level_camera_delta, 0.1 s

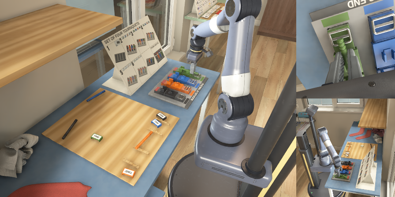R 252 651 1057, -1 100 0, -50 0 -87, 10. Base. Camera 698, 0 63 78, 100 0 0

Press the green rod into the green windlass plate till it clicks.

R500499500500500500490 B500500500
